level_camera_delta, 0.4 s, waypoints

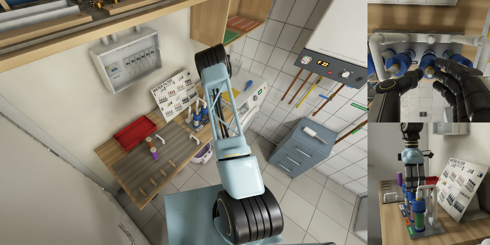R 224 854 921, 1 100 0, 71 -1 70, 22, tips 0 -24 176, 30 21 178, 0 21 178, -30 21 178. Camera 1044, 0 78 62, 100 0 0

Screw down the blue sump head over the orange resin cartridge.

R503500499500412501501t500500500i500500500m500500500r500501500
